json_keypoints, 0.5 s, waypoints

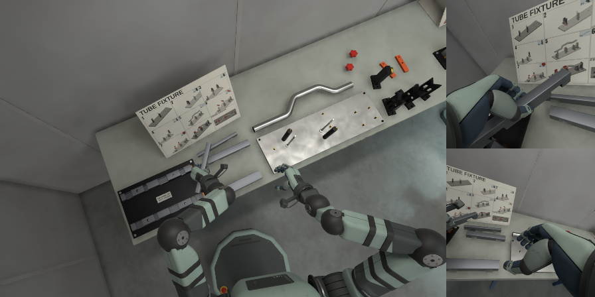R 459 -102 300, 11 43 -89, 98 -21 1, 47, tips 12 10 105, 18 69 105, 3 69 106, -11 69 102. L 576 167 142, 42 -20 -89, -45 -89 0, 15, tips 13 -24 104, 17 -52 105, 3 -50 105, -10 -50 102. Base. Camera 348 106 1258, 26 -3 -97, -16 -99 -1
{"right": {"points": [445.8, -153.7, 407.4, 426.0, -94.4, 299.7, 491.0, -108.7, 300.5], "thumb": [12.2, 9.6, 104.5], "index": [17.7, 68.9, 105.1], "middle": [3.2, 68.7, 105.6], "ring": [-10.6, 68.8, 102.5]}, "left": {"points": [525.4, 191.9, 248.0, 567.8, 152.0, 141.6, 583.2, 182.9, 141.8], "thumb": [13.3, -23.8, 104.5], "index": [17.0, -51.7, 105.2], "middle": [3.3, -50.4, 105.4], "ring": [-9.9, -49.7, 102.1]}, "base": [0.0, 0.0, 0.000]}

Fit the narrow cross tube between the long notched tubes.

{"right": {"points": [443.6, -153.2, 408.3, 423.9, -94.0, 300.5, 489.2, -108.3, 301.4], "thumb": [12.4, 9.7, 104.5], "ring": [-10.5, 68.6, 102.5]}, "left": {"points": [497.9, 213.8, 237.6, 550.3, 193.8, 131.1, 554.5, 213.3, 131.4], "thumb": [12.3, -41.9, 99.5], "index": [16.8, -42.1, 102.0], "middle": [3.9, -40.9, 100.9], "ring": [-9.9, -48.7, 102.1]}}
